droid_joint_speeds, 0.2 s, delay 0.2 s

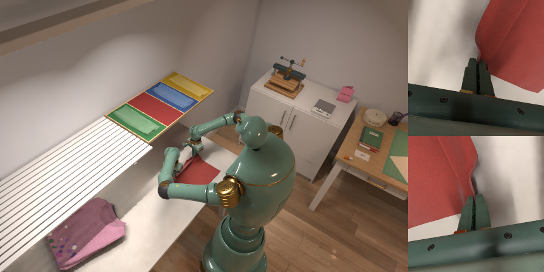R joints 79 27 -90 85 103 -92 3, 508 -119 833, -2 6 -100, 99 -12 -2, 3. L joints 77 24 -88 84 102 -96 15, 506 100 832, -2 -4 -100, -96 -27 3, 2. Torso joints 318. Base. Camera -207 962 2302, 37 -61 -70, -81 -58 8

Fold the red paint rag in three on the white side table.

[-0.04, 0.10, 0.01, 0.24, -0.03, -0.05, -0.45, 0.98, -0.05, 0.05, 0.00, 0.18, -0.04, -0.04, -0.47, 0.98, 0.000, 0.000, 0.000, 0.00]
